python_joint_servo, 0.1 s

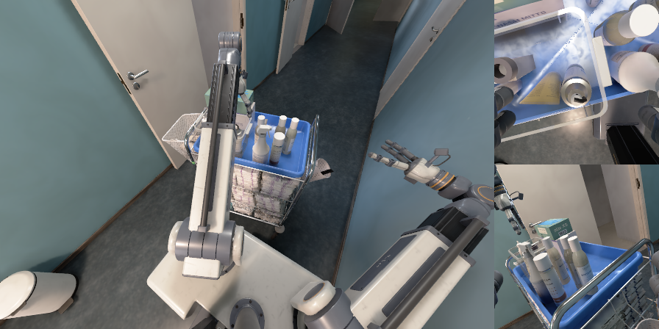R joints 26 95 80 85 -95 20, 587 -161 1245, 36 93 -9, 89 -37 -27, 126, tips 0 -75 146, 12 74 147, -12 74 147. L joints 27 116 166 2 -114 60, 535 401 1235, 5 -2 -100, -8 -100 2, 110, tips 0 64 146, 12 -63 147, -12 -63 147. Torso joints 715. Camera 24 38 1676, 50 31 -81, 52 -85 0
right.servo_j([0.452, 1.657, 0.080, 1.488, -1.660, 0.352])
right.gripper.move(0.126)
right.move_thumb(0.000, -0.075, 0.146)
right.move_index(0.012, 0.074, 0.147)
right.move_middle(-0.012, 0.074, 0.147)
left.servo_j([0.463, 2.021, 0.166, 0.042, -1.987, 1.050])
left.gripper.move(0.110)
left.move_thumb(0.000, 0.064, 0.146)
left.move_index(0.012, -0.063, 0.147)
left.move_middle(-0.012, -0.063, 0.147)
torso.move(0.715)

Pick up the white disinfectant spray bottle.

left.servo_j([0.484, 2.028, 0.153, 0.131, -1.962, 0.944])
left.gripper.move(0.094)
left.move_thumb(0.000, 0.057, 0.146)
left.move_index(0.012, -0.052, 0.147)
left.move_middle(-0.012, -0.052, 0.147)
